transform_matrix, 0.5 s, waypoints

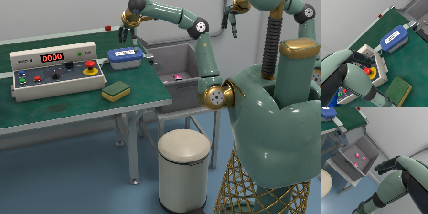R 356 -2 964, 0 0 -100, 100 0 0, 81, tips 13 -10 103, 18 89 104, 3 89 105. L 350 395 967, 0 -1 -100, -97 -24 0, 81, tips 13 10 103, 18 -89 104, 3 -89 105. Camera -1013 708 1602, 80 -25 -54, -30 -95 -1
right matrix: 0.000 1.000 -0.002 0.356 1.000 0.000 -0.002 -0.002 -0.002 -0.002 -1.000 0.964; gripper: 0.081; thumb: 0.013 -0.010 0.103; index: 0.018 0.089 0.104; middle: 0.003 0.089 0.105
left matrix: 0.237 -0.971 -0.003 0.350 -0.971 -0.237 -0.007 0.395 0.006 0.004 -1.000 0.967; gripper: 0.081; thumb: 0.013 0.010 0.103; index: 0.018 -0.089 0.104; middle: 0.003 -0.089 0.105

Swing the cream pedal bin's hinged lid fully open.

right matrix: 0.000 1.000 -0.001 0.355 1.000 0.000 -0.001 -0.002 -0.001 -0.001 -1.000 0.964
left matrix: 0.508 -0.861 -0.003 0.373 -0.861 -0.508 -0.002 0.448 0.001 0.004 -1.000 0.859
